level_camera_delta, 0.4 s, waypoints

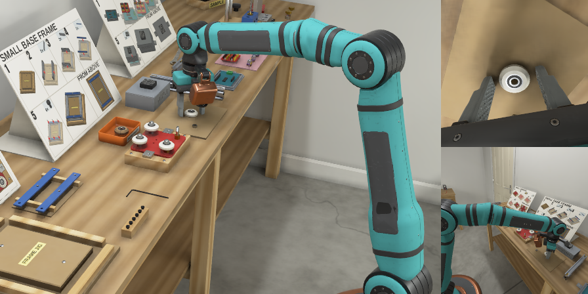R -19 922 1941, 0 100 0, 93 0 38, 56. Camera 944, 3 47 88, 100 -7 0

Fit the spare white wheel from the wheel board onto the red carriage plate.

R500501500500500500476
